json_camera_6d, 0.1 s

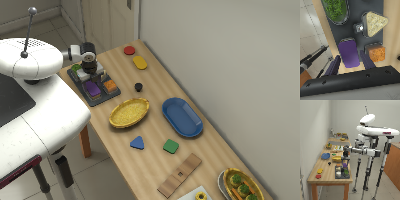R -270 -64 1745, -5 61 79, 83 -41 37, 60. Base. Camera 1418, 5 -61 -79
{"arm": {"position": [-0.270, -0.064, 1.745], "rotation": [-0.549, -0.676, 0.491, 0.834, -0.412, 0.366], "gripper": 0.060}, "base": [0.000, 0.000, 0.000]}

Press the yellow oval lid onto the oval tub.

{"arm": {"position": [-0.264, -0.081, 1.726], "rotation": [-0.549, -0.675, 0.493, 0.835, -0.411, 0.366], "gripper": 0.065}, "base": [0.000, 0.000, 0.000]}
